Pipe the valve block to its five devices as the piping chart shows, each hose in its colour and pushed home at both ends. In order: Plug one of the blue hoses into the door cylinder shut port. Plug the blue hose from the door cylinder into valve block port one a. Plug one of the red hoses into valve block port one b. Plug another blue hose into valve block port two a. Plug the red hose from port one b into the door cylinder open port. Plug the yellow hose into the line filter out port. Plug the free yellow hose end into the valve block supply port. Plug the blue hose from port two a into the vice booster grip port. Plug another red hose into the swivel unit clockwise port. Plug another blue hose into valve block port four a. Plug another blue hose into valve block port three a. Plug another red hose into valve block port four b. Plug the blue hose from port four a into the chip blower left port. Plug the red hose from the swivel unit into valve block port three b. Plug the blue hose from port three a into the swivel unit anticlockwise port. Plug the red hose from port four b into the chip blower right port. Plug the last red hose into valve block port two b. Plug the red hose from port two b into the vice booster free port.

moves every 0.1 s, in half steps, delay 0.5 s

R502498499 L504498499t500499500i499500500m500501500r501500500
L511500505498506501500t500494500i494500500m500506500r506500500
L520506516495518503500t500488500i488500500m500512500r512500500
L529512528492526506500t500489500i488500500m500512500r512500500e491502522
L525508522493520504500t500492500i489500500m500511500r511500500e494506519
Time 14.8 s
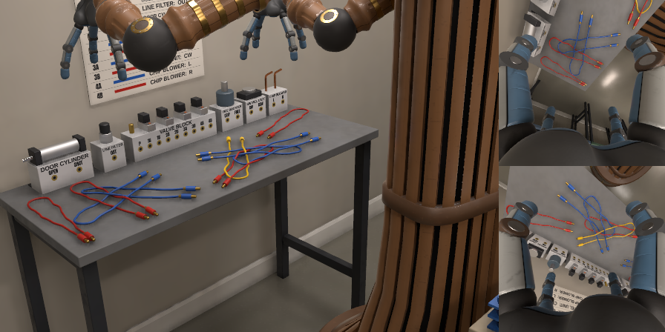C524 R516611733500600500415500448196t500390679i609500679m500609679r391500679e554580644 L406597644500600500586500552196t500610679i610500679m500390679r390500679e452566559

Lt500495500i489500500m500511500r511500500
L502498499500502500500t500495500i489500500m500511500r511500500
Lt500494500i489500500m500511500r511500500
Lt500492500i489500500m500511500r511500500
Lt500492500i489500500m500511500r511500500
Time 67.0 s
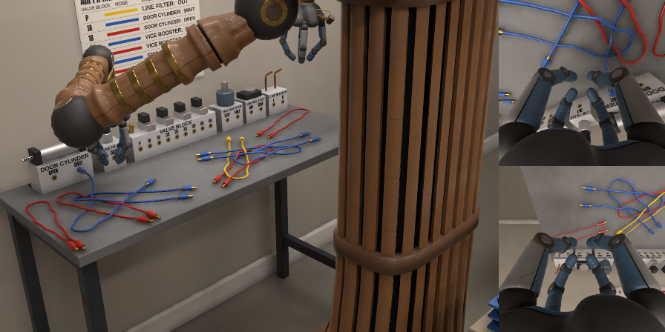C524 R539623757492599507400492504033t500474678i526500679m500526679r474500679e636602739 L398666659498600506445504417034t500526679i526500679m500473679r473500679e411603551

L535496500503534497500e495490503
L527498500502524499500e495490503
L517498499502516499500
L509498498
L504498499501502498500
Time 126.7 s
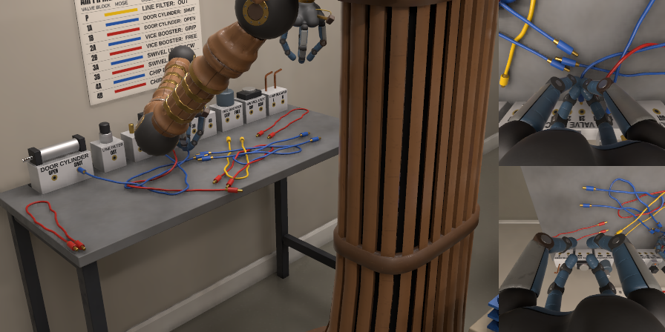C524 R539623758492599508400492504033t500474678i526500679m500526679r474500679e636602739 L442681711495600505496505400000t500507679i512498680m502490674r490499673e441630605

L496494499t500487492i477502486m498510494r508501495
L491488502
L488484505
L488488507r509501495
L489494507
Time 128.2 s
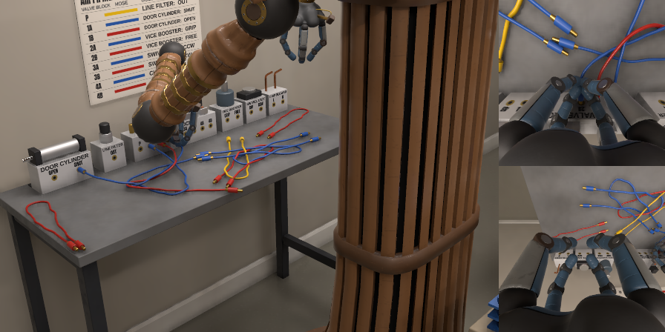C524 R539623757492599508400492504033t500474678i526500679m500526679r474500679e636602739 L437679717497600503496503400000t500507679i512498681m502490675r489500674e439625611

L496496499
L502496494
L508498486
L515500479t500475482i461502469m499524481r524500482
L515498479t500480487i468502477m499517488r518501489
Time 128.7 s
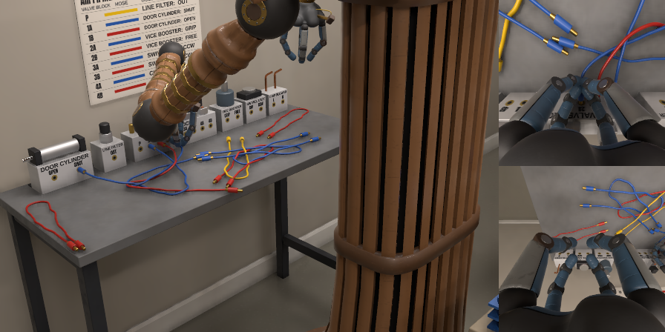C524 R539623757492599508400492504033t500474678i526500679m500526679r474500679e636602739 L437679717497600503496503400000t500508679i512499680m502491674r490501674e439625612

L511498484t500480486i467502476m499518487r519501488
L507498490t500479485i466502475m499519486
Lt500478485i465502475m499520486r520501486
Li465502474m499521485r521501486
Lt500477484i464502473r522501485
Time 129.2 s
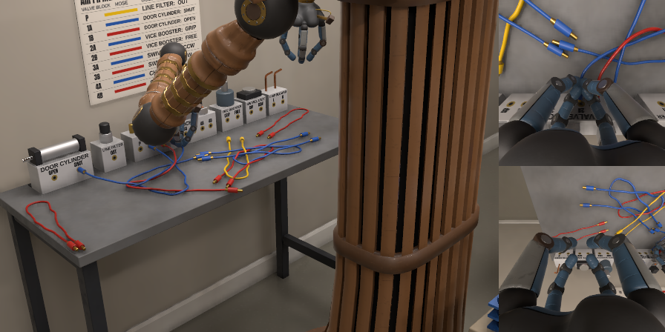C524 R539624758492599507400492504033t500474678i526500679m500526679r474500679e636602739 L438679715497600504496504400000t500506678i512498680m501492674r490499673e439627609

Lm499522484
Li463502472m499522483r523501484
Lt500476483i462502471m499523483
Lt500480485i466502474m500520485r520501486
Lt500496495i484502487m500506495r507501495
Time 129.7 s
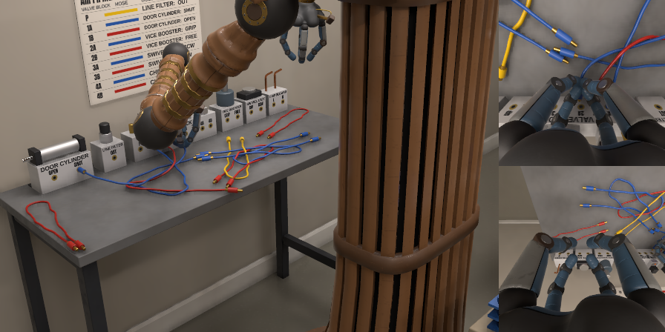C524 R539623758492599507400492504033t500474678i526500679m500526679r474500679e636602739 L440679713497600504496504400000t500507679i512498680m501491674r489499674e440628608

Lt500510499i507502497m499489503r490501503
Lt500518501i514502499m499483505r485500505
Lt500517501i516500501
Lt500510501i510500502m500491503
hold
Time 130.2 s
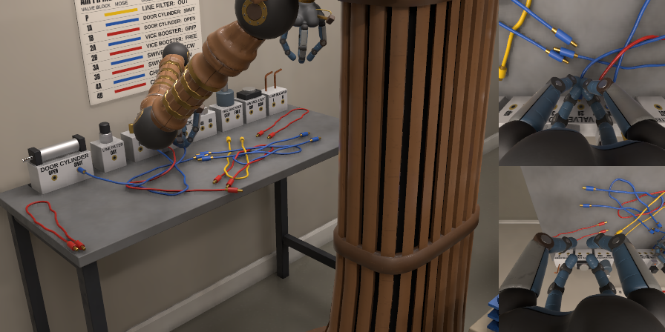C524 R539623758492599507400492504033t500474678i526500679m500526679r474500679e636602739 L440679713497600504496504400000t500507678i512498680m501491674r489500674e440628608

hold
hold
L501500496
hold
hold
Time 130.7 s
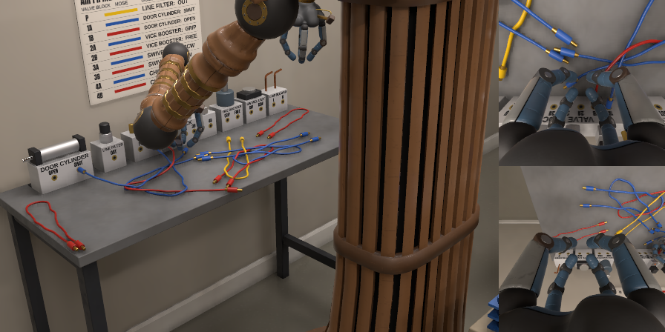C524 R539623758492599507400492504033t500474678i526500679m500526679r474500679e636602739 L440679713497600504496504400032t500526679i526500679m500475679r475500678e440628608

L501488496498500499500
L501470498493500494500e487476521
L506450493493500494500e483472522
L516434482e475470507
L528426469e457458491
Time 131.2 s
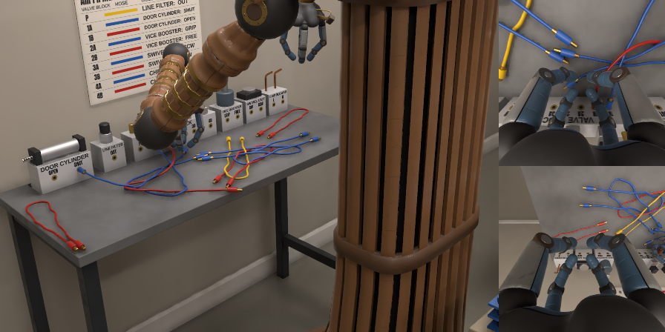C524 R539623758492599507400492504033t500474678i526500679m500526679r474500679e636602739 L440679713497600504496504400033t500527679i526500679m500474679r475500678e440628607

L539424455e442446485
L543426448499500498500e437438481
L546426445e438428483
L543430448e443422487
L539440455e450422491
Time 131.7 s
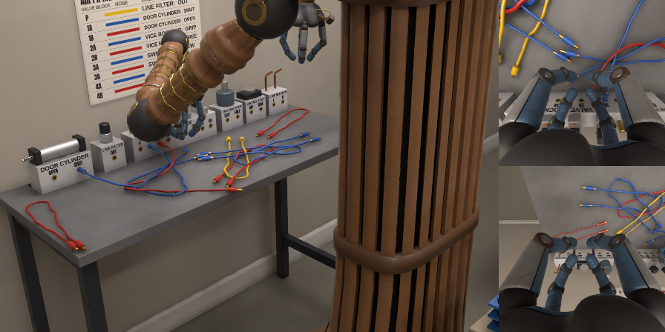C524 R539624758492599507400492504033t500474678i526500679m500526679r474500679e636602739 L443667711499600501496501400033t500527679i526500679m500474679r474500678e436624609

L529452465e459430496
L521464473e469440499
L513478483e480456502
L505490491
hold
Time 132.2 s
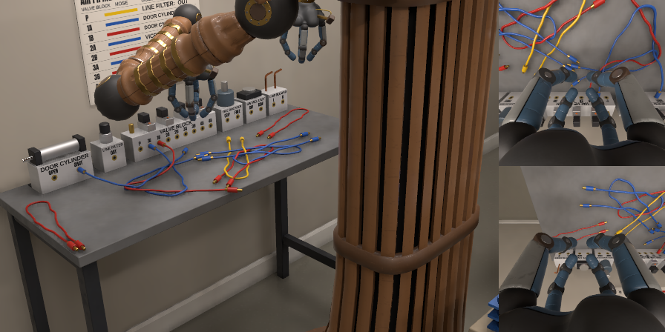C524 R539623758492599507400492504033t500474678i526500679m500526679r474500679e636602739 L454648698499600501496501400033t500526679i526500679m500474679r474500678e420607603

hold
L501498498
L498502501500504500500e496488505
L491512510501514502500e488466505
L485522521503526503500e489464507
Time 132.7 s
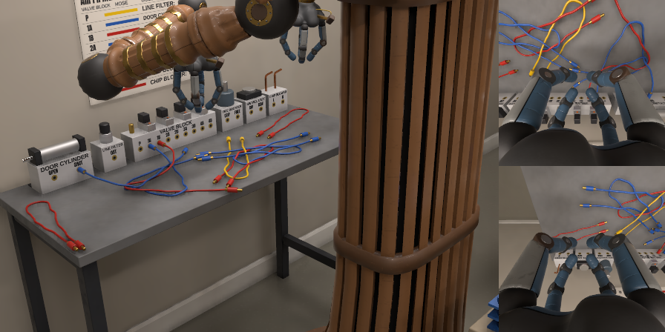C524 R539623758492599507400492504033t500474678i526500679m500526679r474500679e636602739 L459641693499600500496500400033t500526679i526500679m500474679r474500678e413593602

L481528530506536502500e497480510
L477534535506542502500
L474538536508544502500
L474540538508546502500
L472542538510548503500
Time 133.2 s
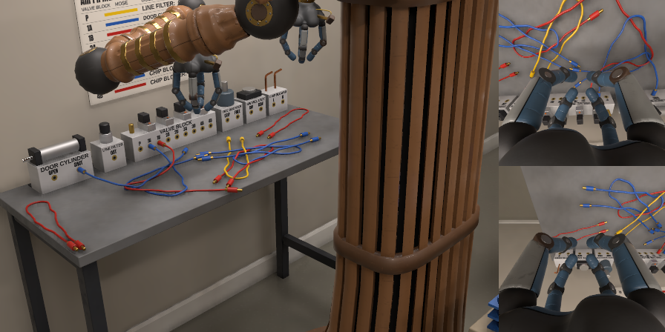C524 R539623758492599508400492504033t500474678i526500679m500526679r474500679e636602739 L457643695499600501488501401033t500526679i526500679m500474679r474500678e411590603

L472540538510546503500e509518505
L475536534508544500500
L478532531508538500500
L482528526508532500500
L485522521506526500500
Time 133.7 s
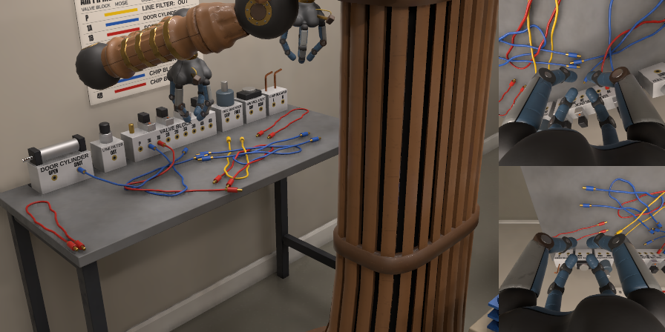C524 R539623758492599508400492504033t500474678i526500679m500526679r474500679e636602739 L450654706498600506449504414033t500526679i526500679m500474679r474500678e412588605

L490514514504518501500
L496508507504510501500
hold
L499498498
L499498498
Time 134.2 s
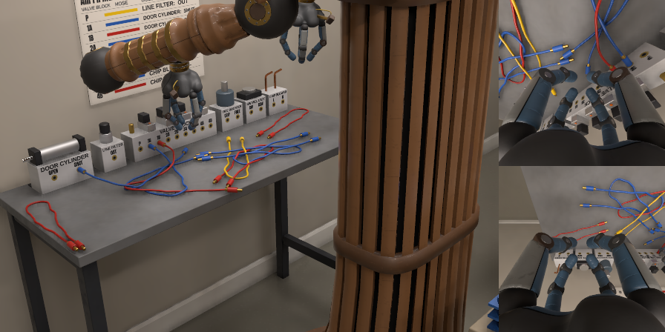C524 R539623758492599508400492504033t500474678i526500679m500526679r474500679e636602739 L444664716502599512422509439033t500526679i526500679m500474679r474500678e413591607

L501498498500500500500
L501506496499500502500
L500518494496498505500
L500532492493496508500
L501544490493494510500
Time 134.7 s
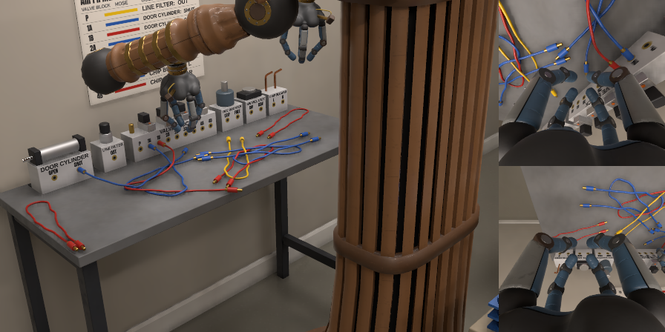C524 R539623758492599508400492504033t500474678i526500679m500526679r474500679e636602739 L443665718502599514418510444033t500526679i526500679m500474679r474500678e414591607

L502548488495494511500e513510519
L503542490496496507500e512510516
L502536494e510512509
L499534496
L492528498
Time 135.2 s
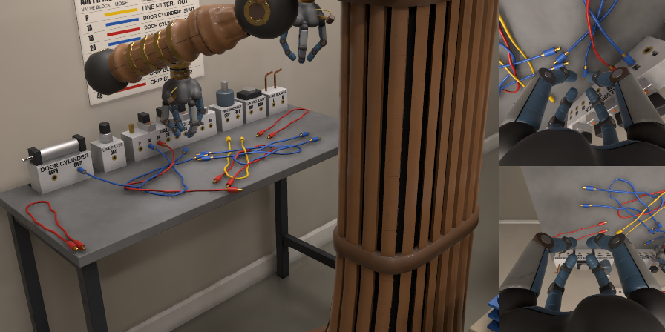C524 R539623758492599507400492504033t500474678i526500679m500526679r474500679e636602739 L443671717498599510418504442033t500526679i526500679m500474679r474500678e415592609

L486520498
L485516500
L485514500
L492514498
L499514498
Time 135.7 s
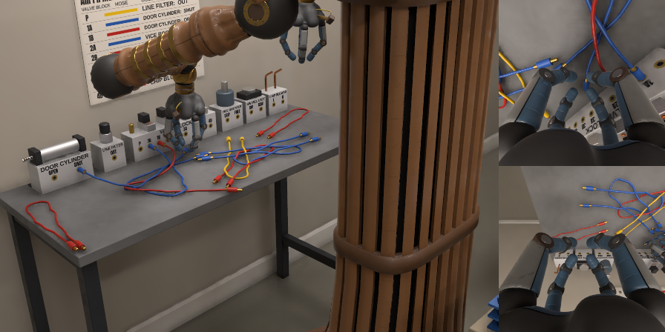C524 R539623758492599508400492504033t500474678i526500679m500526679r474500679e636602739 L443682715493600507420499440033t500526679i526500679m500474679r474500678e418596611

L501510496
L501506496
Lt500501501
Li502500501
Li503500502
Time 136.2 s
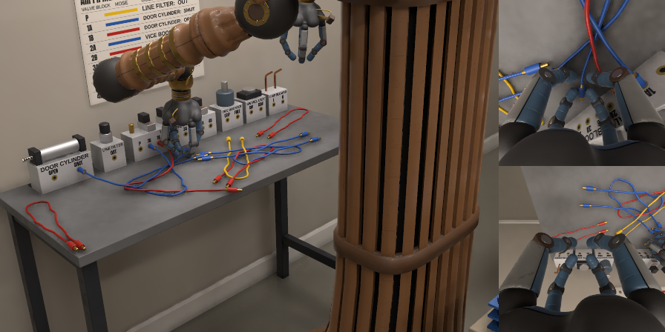C524 R539623758492599508400492504033t500474678i526500679m500526679r474500679e636602739 L440687716493600507420499440032t500526678i526500679m500474679r474500678e419598611

Lt500495500i497500501m500505500r504500500
hold
Lt500495500i497500501m500505500r504500500
Lt500495500i497500501m500505500r504500500
Lt500495500i497500501m500501500r499500500
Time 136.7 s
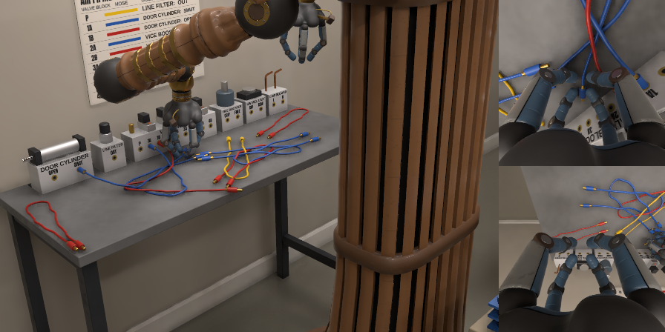C524 R539623757492599507400492504033t500474678i526500679m500526679r474500679e636602739 L440687716493600507420499440032t500526679i524500678m500474679r474500678e419598611

Lt500495500i496500501r499500500
Lt500495500i496500501m500499500r499499500
Lt500495500i496500501
Lt500494500i496500501
Lt500494499i495500500
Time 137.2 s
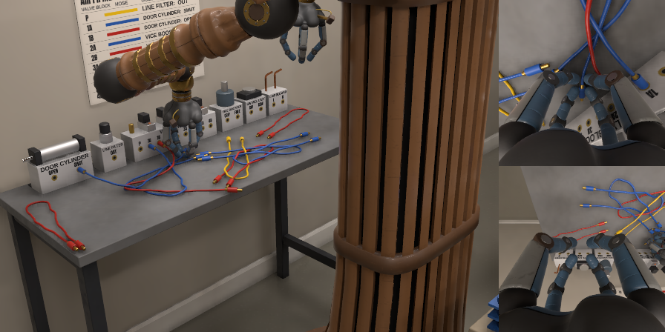C524 R539623757492599507400492504033t500474678i526500679m500526679r474500679e636602739 L440687716494600507420499440019t500518679i519500678m500480679r478501679e419599611

L500506500t500493499i499501500
Lt500492498i500501499
Lt500492495i490501495m500509496r508500496
Lt500482488i474503484m500524486r523500487
Lt500473481i462503473m500536476r534500477
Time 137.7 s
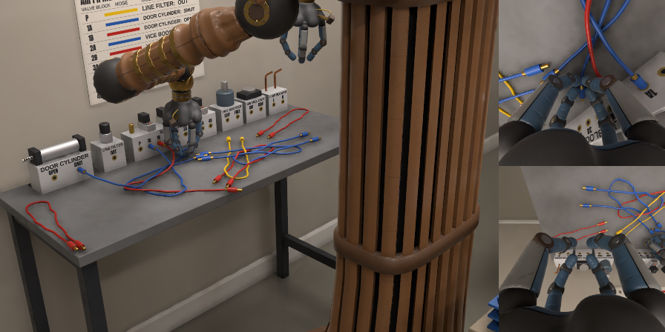C524 R539623757492599508400492504033t500474678i526500679m500526679r474500679e636602739 L440687715493600507420499440014t500512680i513499680m500479679r477500679e419598611

Lt500475483i464503475m499527481r526500483
Lt500475482i464503474m498526482
Lt500474482i463503473m498526481r523499484
Lt500473481i462503472m498527480r524498482
Lt500473480i461503470m498528479r525498481
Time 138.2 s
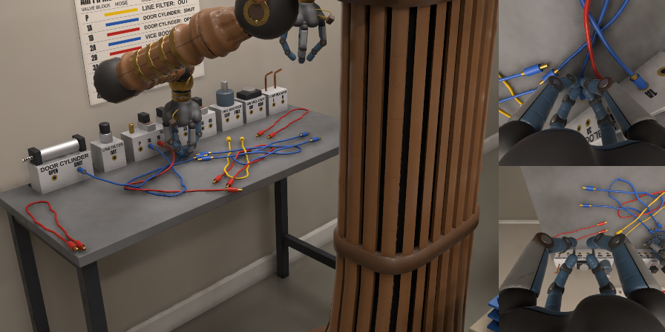C524 R539623758492599507400492504033t500474678i526500679m500526679r474500679e636602739 L440687716493600507420499440002t500508679i512497679m502487675r488501674e419598611

Lt500472479i460503469m498529478r526498480
Lt500471479m498530478
L503498497
L504486493
L507470492t500473481i462503472m498527480r524498482
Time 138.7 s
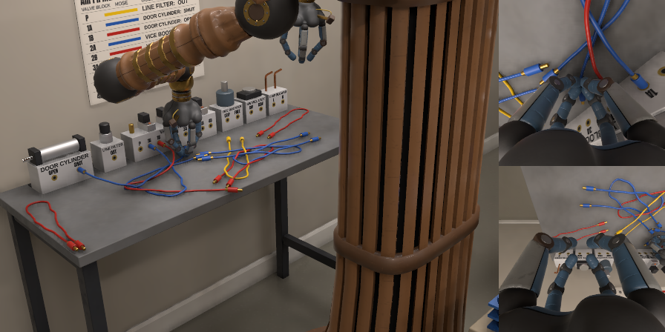C524 R539623758492599508400492504033t500474678i526500679m500526679r474500679e636602739 L440687716493600507420499440001t500508679i512497679m502488675r489502674e419598611

L507456490t500479486i469503480m498520487r517498489
L508456488t500485491i477503487m498512493r509498495e490478499
L507462490t500485491i479503487m498511493r508498495
L504474493m498511494
L501488496
hold
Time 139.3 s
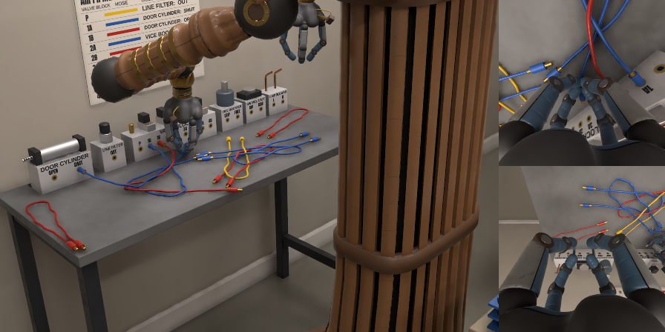C524 R539623758492599507400492504033t500474678i526500679m500526679r474500679e636602739 L441683715493600507420499440001t500508679i512497679m502488675r489502674e418598610

hold
hold
Lm498511493
hold
hold
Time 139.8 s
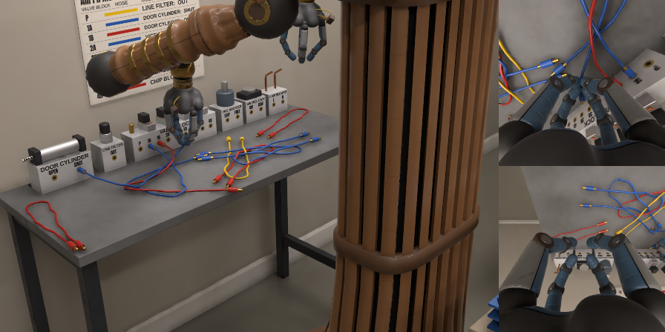C524 R539623758492599507400492504033t500474678i526500679m500526679r474500679e636602739 L442676713493600507420499440001t500509680i512497680m502488675r488501674e416594609

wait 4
L502498494500490500500
L505500491501478498500
L508502488503466497500
L507500483503458497500t500483490i476502486m498513492r510499494
L510502482503454497500t500481488i473502482m498517489r514499491
L510502482505452497500t500478485i469503478m498521486r518499488e506524487
L510504486505452497500t500476483i465503475m498524483r521499485e507522492
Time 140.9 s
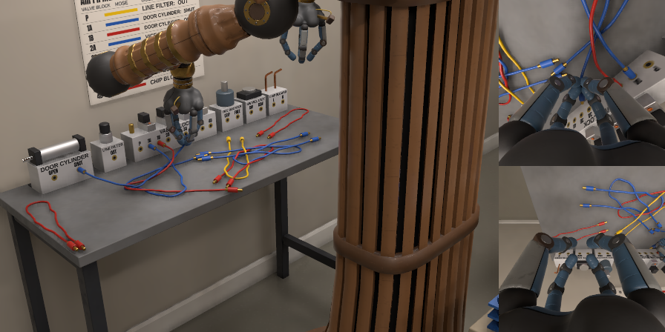C524 R539623758492599507400492504033t500474678i526500679m500526679r474500679e636602739 L443676713493600507422499438001t500509680i512498680m502488675r488501674e416594609

L505504489503452497500t500473481i462502471m498527480r524499482e510524495
L500506492501456496500t500471479i459502468m498530477r527499480e513524498
L497506497501460496500e514520502
L487508509499466496500
L478512518497476495500r527499479
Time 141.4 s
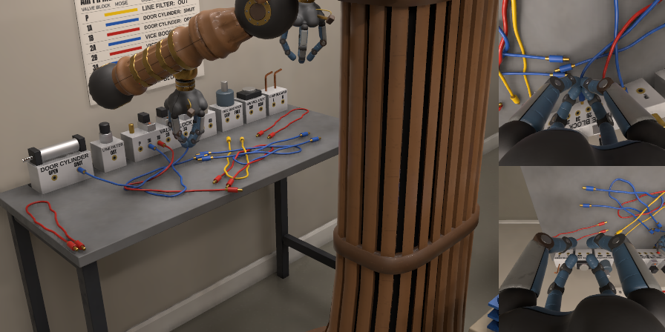C524 R539623758492599507400492504033t500474678i526500679m500526679r474500679e636602739 L445677710494600508452504412001t500509680i512498679m502488675r489501674e417601605

L477510522497488497500t500473481i462502471m497527480r524499482
L482504520497496497500t500479486i469502479m497520487r517499489
L489500509t500480487i471502480m497519488r515499490
Lt500485491i478502486m497512493r508499495
Li478502487
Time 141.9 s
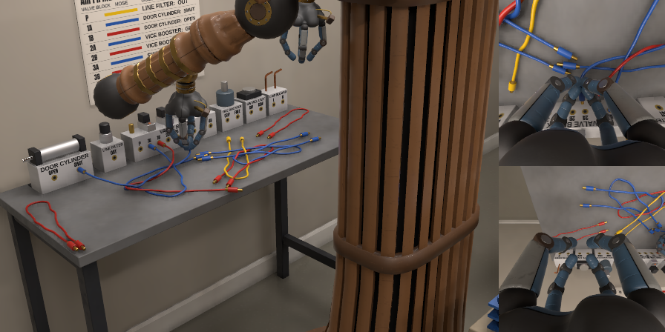C524 R539623757492599508400492504033t500474678i526500679m500526679r474500679e636602739 L444679709494600506490506401000t500508679i511498679m503488675r489501674e420606604

L499498498502500501500
hold
hold
L496494505499500498500
L490490512495500494500
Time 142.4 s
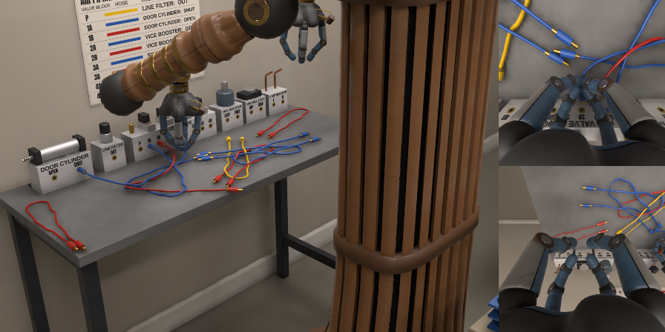C524 R539623758492599507400492504033t500474678i526500679m500526679r474500679e636602739 L440681714497600503496503400001t500508680i512498680m503488675r489501674e422606609

L488492513495500494500
L488496511497500497500
L491496510t500482489i474502483m497515491r512499492
L491496508t500485491i478502486m497512493r509499495
L494496505
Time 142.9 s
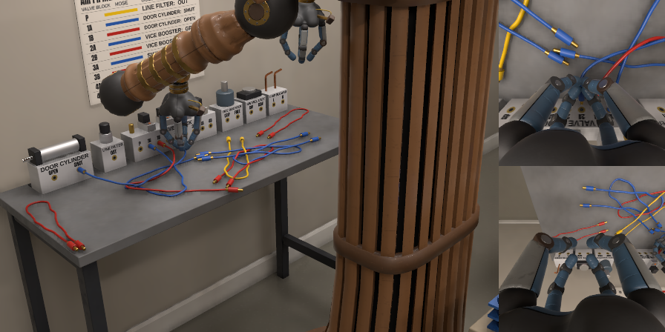C524 R539623758492599507400492504033t500474678i526500679m500526679r474500679e636602739 L440681714497600503496503400001t500509680i512498680m503488675r489501674e422605609

L495498503
L495498503
L495496503
L496496501t500483490i476502485m497514492r511499493
Lt500481488i472502482m497517489r514499491
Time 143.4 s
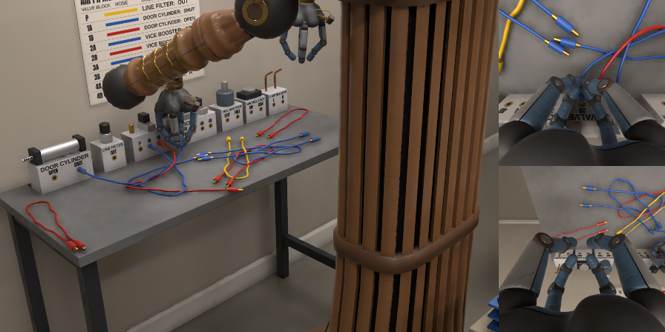C524 R539623758492599507400492504033t500474678i526500679m500526679r474500679e636602739 L437680718500600500496500400001t500509680i512498680m503488675r489501674e423603614

Lt500478485i468502478m497521486r518499488
Lt500475483i465502474m497524483r521499485
Lt500471479i460502468m497529478r526499480
L497496497507500506500i459502467m497530477r527499479e493496494
L495494496513500512500
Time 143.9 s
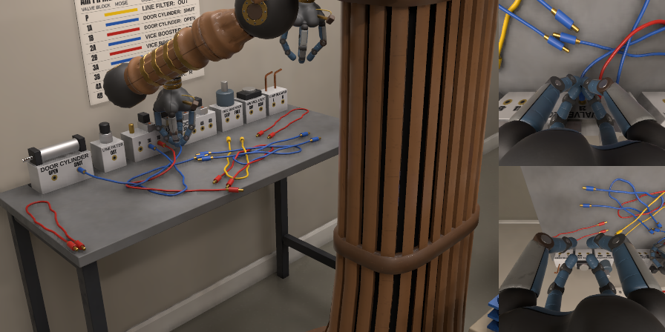C524 R539623758492599508400492504033t500474678i526500679m500526679r474500679e636602739 L436679719500600500496500400001t500509680i512498680m503488675r489501674e424603615

L492494500512500510500t500471479
L491496502
L491496503
L491494508
L489494509
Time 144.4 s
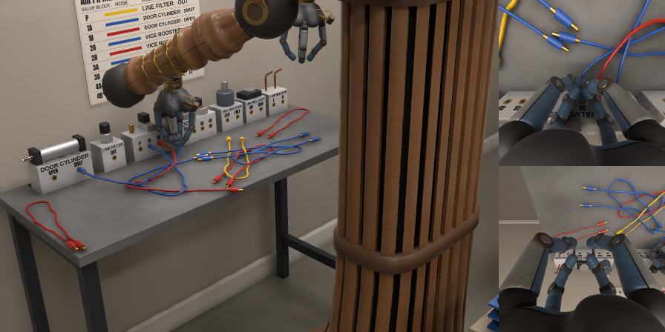C524 R539624758492599507400492504033t500474678i526500679m500526679r474500679e636602739 L436679719497600503496503400000t500508680i511498680m503489675r489502674e423602614

L487494509503498503500
L484492510
L487494509
L488494507
hold
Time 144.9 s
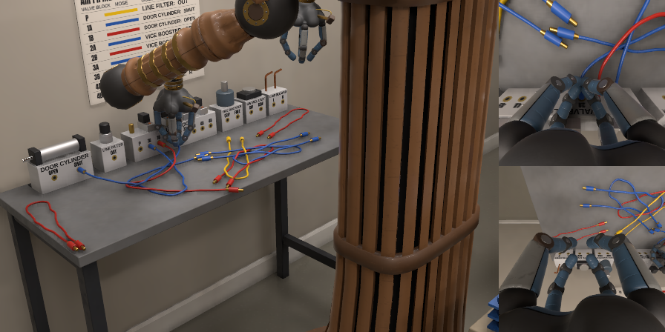C524 R539623757492599507400492504033t500474678i526500679m500526679r474500679e636602739 L435679720495600506495506400000t500508680i511499680m503489675r490502674e422603612

hold
hold
L494492500t500474481i463501471m497526480r523498482
L499492496t500491491i482501485m497511492r509498493
L499492496t500510498i506501496m497492501r491498502
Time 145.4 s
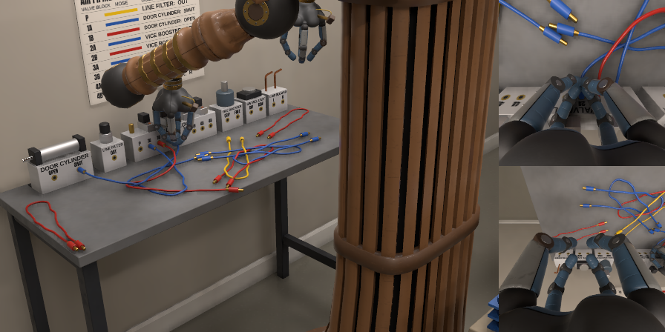C524 R539623757492599508400492504033t500474678i526500679m500526679r474500679e636602739 L434679721494600506496505400000t500509680i511499680m503489675r490502674e422602613

L502490494502500501500t500515501i514501500m497485504r485498505
L508472488498500499500t500517501i515501501m496483505r486498506
L515456477497502497500i511500502m498489504r487497505
L529456459493512494500t500503499i504500500m500497501r494499501e484484485
L541464441492526493500t500499500r499500500e480488475
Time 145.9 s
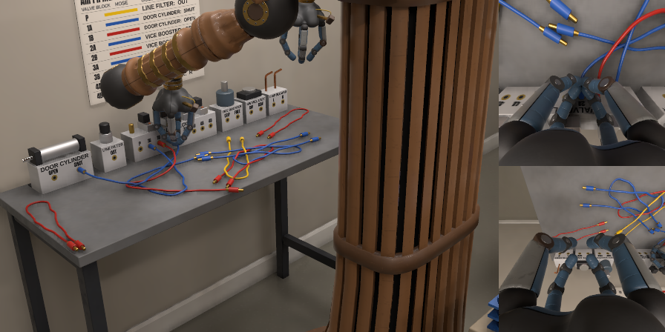C524 R539624758492599507400492504033t500474678i526500679m500526679r474500679e636602739 L434679720494600506496506400002t500510679i513499679m504489674r489502674e422603612

L539474432493540496500i499500500e479492466
L535484431497552497500e479494460
L532490435499556498500e480494456
L532494436500558500500e482492457
L531494438500558500500e481490459
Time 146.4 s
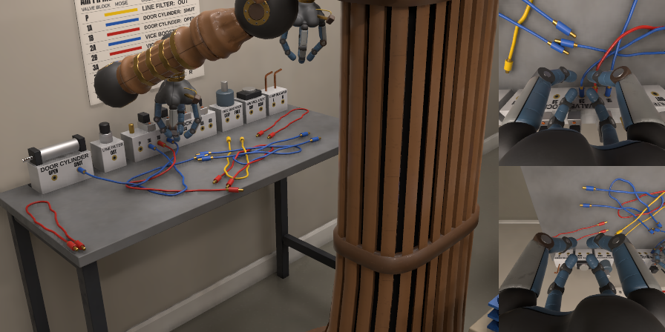C524 R539623758492599507400492504033t500474678i526500679m500526679r474500679e636602739 L440670712497600503486503401034t500527679i527500678m500473679r473500679e418600608

L529494440502558499500e482490457
L529496440502558499500e482490455
L529498438502558499500e484486457
L529498438501558498500e485486458
L527496437501558498500e485484458
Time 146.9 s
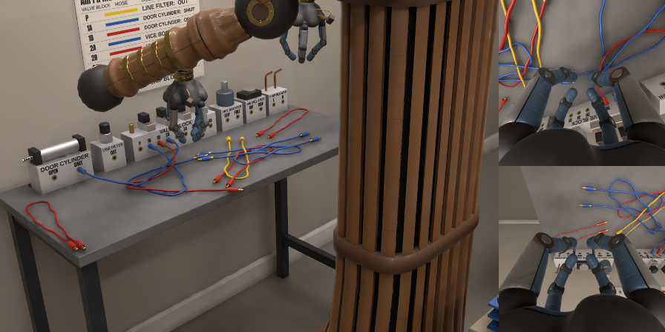C524 R539623757492599507400492504033t500474678i526500679m500526679r474500679e636602739 L448667696499600504443503418033t500526679i526500679m500473679r474500679e413599597

L529494440502558499500
L529496440503556497500
L528498442501556496500
L528498442501558496500
L530498442501558496500
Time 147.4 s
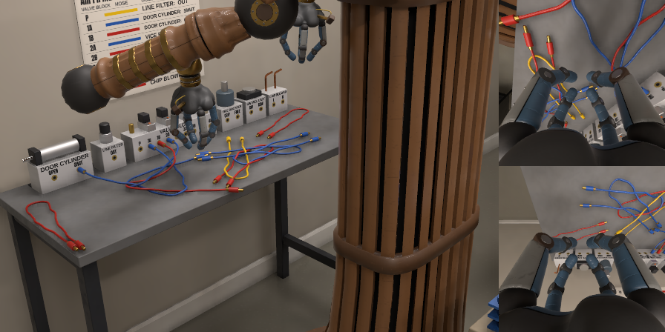C524 R539623758492599507400492504033t500474678i526500679m500526679r474500679e636602739 L457666680502600507408504461033t500526679i526500678m500473679r474500679e408595584

L529498440501556496500
L526498443499556496500
L522498446499554496500
L521498452499546498500e491472489
L518500460501538498500e492474491
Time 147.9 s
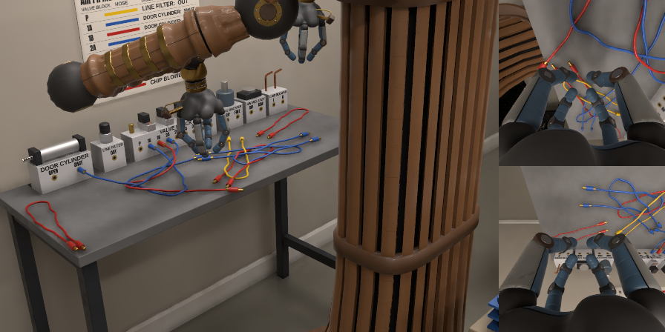C524 R539623757492599507400492504033t500474678i526500679m500526679r474500679e636602739 L465666664508599507401507515033t500526679i526500678m500473679r474500679e405590572

L514498469501530498500e496484493
L511498478499520498500
hold
L501500496
L501498498500500500500
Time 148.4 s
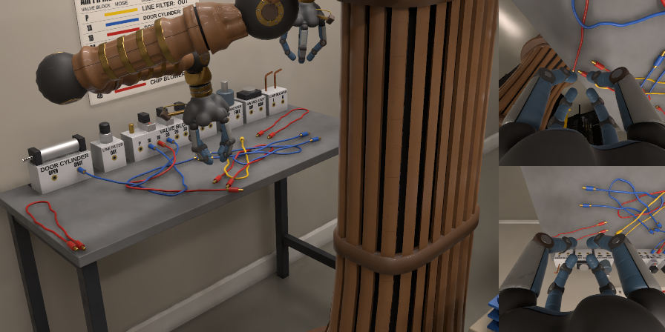C524 R539623757492599507400492504033t500474678i526500679m500526679r474500679e636602739 L472665650512599502421509560033t500526679i526500678m500473679r474500679e402584565

hold
L501502496
L506516495501504504500
L512532495500510508500
L518548495500514513500
L521560494502516515500
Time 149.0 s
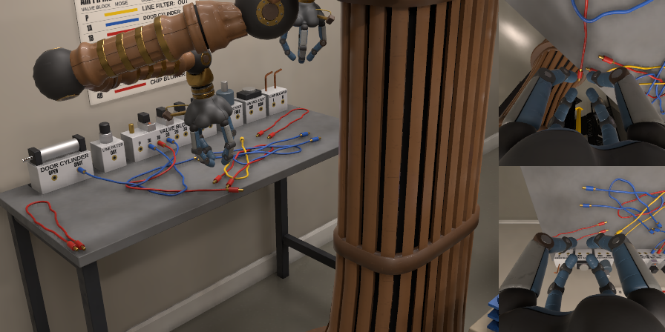C524 R539623758492599507400492504033t500474678i526500679m500526679r474500679e636602739 L473665647514599500429510570033t500526679i526500678m500473679r474500679e402581564

L521558494502516513500
L514552494503512511500
L508546494502506509500
L504538495501504504500
L498526493502504507500
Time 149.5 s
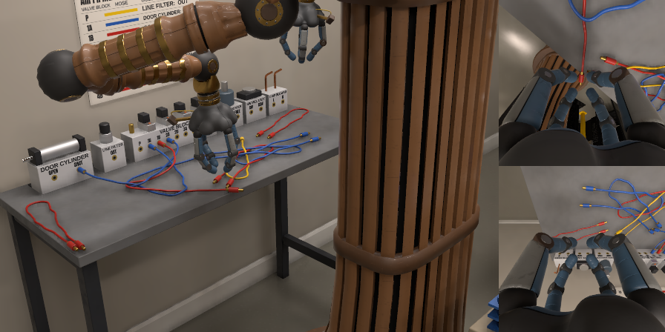C524 R539623757492599508400492504033t500474678i526500679m500526679r474500679e636602739 L475672646508600499433506574033t500526679i526500679m500473679r474500679e402584569

L498516491502506509500
hold
L498506493
hold
L497506495499500502500r498498502
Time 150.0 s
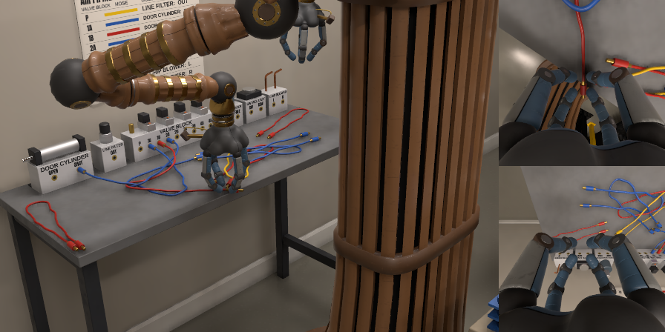C524 R539623758492599508400492504033t500474678i526500679m500526679r474500679e636602739 L478686645499600500441499581033t500526679i526500678m500473679r474500679e405590576

L497506495
Lr497498502
Lt500497500i498500501m500503500r499499502
Lt500495500i496500500m500505500r502499501
Lt500495500i495500500m500505500r503499501
